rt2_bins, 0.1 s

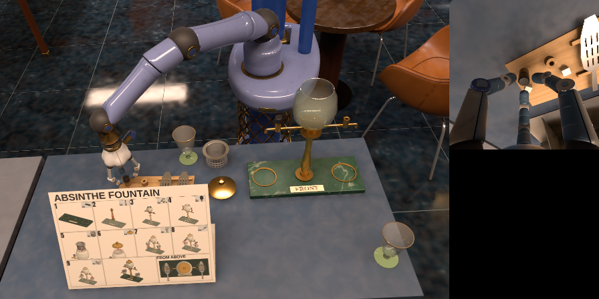R 527 -415 60, 0 0 -100, 75 66 0, 31, tips 0 -24 147, 21 12 146, -20 12 147. Base. Camera 1267 114 1065, -66 -15 -74, -17 98 -5

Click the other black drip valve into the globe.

0 128 128 125 128 128 128 198 128 128 128 128 128 128 128 128 128 128 128 128
